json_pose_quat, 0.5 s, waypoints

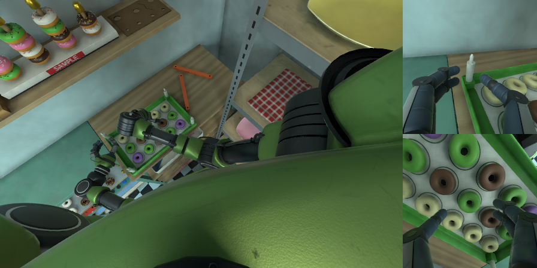R 469 121 63, 0 0 -100, -91 42 0, 83, tips 0 -51 146, 12 50 147, -12 50 147. L 472 346 76, 96 0 -29, 0 -100 0, 36, tips 0 27 145, 12 -26 147, -12 -26 146. Base. Camera 82 -18 848, 31 -12 -94, -37 -93 0
{"right": {"position": [0.469, 0.121, 0.063], "rotation": [0.001, -0.539, 0.843, -0.001], "gripper": 0.083, "thumb": [0.000, -0.051, 0.146], "index": [0.012, 0.050, 0.147], "middle": [-0.012, 0.050, 0.147]}, "left": {"position": [0.472, 0.346, 0.076], "rotation": [0.001, 0.803, -0.001, 0.595], "gripper": 0.036, "thumb": [0.000, 0.027, 0.145], "index": [0.012, -0.026, 0.147], "middle": [-0.012, -0.026, 0.146]}, "base": [0.000, 0.000, 0.000]}

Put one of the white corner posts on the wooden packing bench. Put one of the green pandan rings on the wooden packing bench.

{"right": {"position": [0.471, 0.119, 0.023], "rotation": [0.000, -0.535, 0.845, -0.001], "gripper": 0.051, "thumb": [0.000, -0.032, 0.145], "index": [0.012, 0.032, 0.147], "middle": [-0.012, 0.032, 0.147]}, "left": {"position": [0.507, 0.344, 0.062], "gripper": 0.020, "thumb": [0.000, 0.019, 0.145], "index": [0.012, -0.016, 0.147], "middle": [-0.012, -0.019, 0.146]}}
